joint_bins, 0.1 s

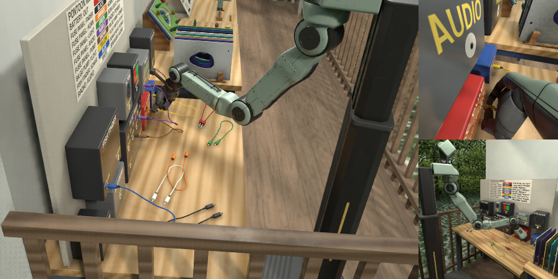R joints 24 27 75 -3 -73 69, 724 -256 36, 40 38 -83, 18 -93 -34, 0, tips 20 41 128, 25 67 131, 8 54 77, -14 52 68. Torso joints 614. Base. Camera 80 1264 964, 20 -82 -54, -96 -28 6

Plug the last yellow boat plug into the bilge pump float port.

128 129 127 128 129 128 0 128 128 128 128 128 128 128 128 128 128 128 128 128 128 128 128
